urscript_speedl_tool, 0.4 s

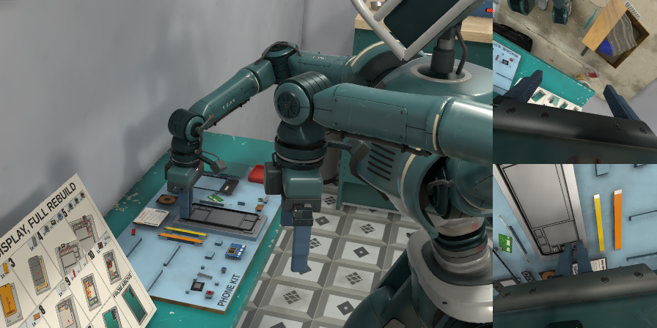R -103 803 1437, 0 100 0, -28 0 -96, 9. L 87 527 873, 0 100 0, 7 0 -100, 110. Base. Camera 1625, 2 43 90, 100 -4 0

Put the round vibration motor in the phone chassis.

speedl(in_tool([0.000, 0.000, 0.003, 0.00, 0.00, 0.00]), a=5) # right
rq_move(222) # right
speedl(in_tool([0.000, 0.000, 0.000, 0.00, 0.00, 0.00]), a=5) # left
rq_move(0) # left
set_base([0.000, 0.000, 0.000])
